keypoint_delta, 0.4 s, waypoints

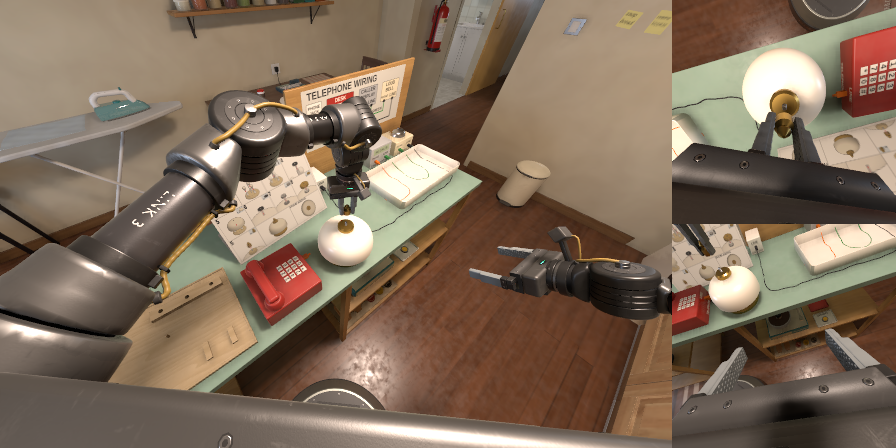R 382 479 295, -42 64 64, 84 0 55, 110. L 34 494 491, 0 100 1, -98 0 -20, 24. Base. Head 5 49. Camera 707, 0 75 66, 100 0 0

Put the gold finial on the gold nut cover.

R500500500 L500506501504501499494501497 B500500500
